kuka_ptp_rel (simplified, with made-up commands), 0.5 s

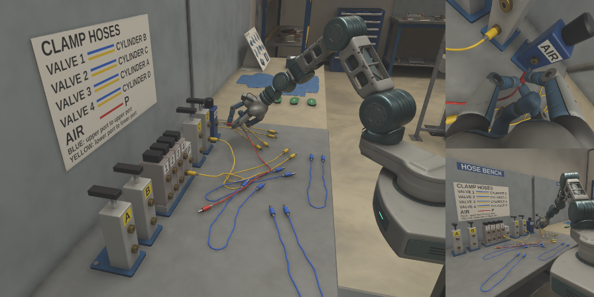R joints 51 -8 37 105 -28 2 59, 656 -371 76, 70 -2 -71, -2 -100 0, 3, tips 0 -12 157, 25 0 159, 0 10 157, 23 0 99. Torso joints 576. Base. Camera 407 831 606, 22 -86 -46, -97 -24 -1

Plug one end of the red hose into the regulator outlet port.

PTP_REL {A1 -1.87, A2 0.44, A3 1.20, A4 -4.58, A5 1.80, A6 4.09, A7 3.04}
GRIP(0.0)
